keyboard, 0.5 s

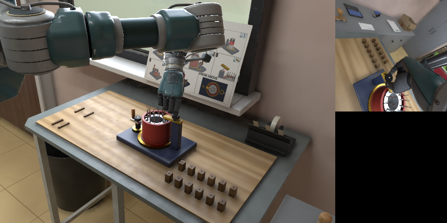R 42 474 849, 0 100 0, -10 0 -100, 9, tips 14 31 124, 16 65 125, 6 45 69, -10 41 62, -22 41 56. Base. Camera 636, 2 48 88, 100 -4 0

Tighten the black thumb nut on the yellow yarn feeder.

> z5 thumb -13 -10 3 index 9 10 2
